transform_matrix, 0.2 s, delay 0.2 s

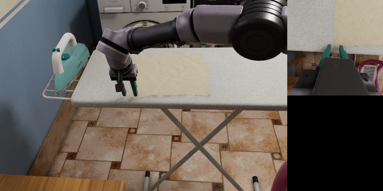R 534 674 905, 34 -1 -94, -2 -100 1, 28. Camera -301 474 1554, 78 14 -62, 12 -99 -8
matrix: 0.940 -0.022 0.341 0.534 -0.019 -1.000 -0.014 0.674 0.342 0.007 -0.940 0.905; gripper: 0.028

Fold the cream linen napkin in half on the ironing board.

matrix: 0.934 -0.039 0.355 0.535 -0.031 -0.999 -0.027 0.674 0.356 0.014 -0.934 0.889
